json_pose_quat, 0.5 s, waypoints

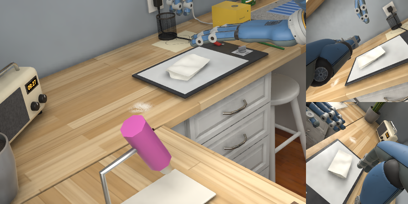R 621 -462 962, 0 -7 -100, 58 82 -6, 154, tips 27 -18 196, 37 166 199, 7 168 200, -22 169 194. L 502 -115 836, 36 -18 -92, -80 45 -40, 46, tips 93 -165 119, 47 -229 154, 8 -245 162, -31 -231 155. Camera 619 1021 1368, 13 -87 -47, -99 -8 -11
{"right": {"position": [0.621, -0.462, 0.962], "rotation": [0.010, 0.302, 0.953, -0.034], "gripper": 0.154, "thumb": [0.027, -0.018, 0.196], "index": [0.037, 0.166, 0.199], "middle": [0.007, 0.168, 0.200], "ring": [-0.022, 0.169, 0.194]}, "left": {"position": [0.502, -0.115, 0.836], "rotation": [0.112, -0.496, 0.844, -0.172], "gripper": 0.046, "thumb": [0.093, -0.165, 0.119], "index": [0.047, -0.229, 0.154], "middle": [0.008, -0.245, 0.162], "ring": [-0.031, -0.231, 0.155]}}

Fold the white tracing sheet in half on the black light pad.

{"done": true}
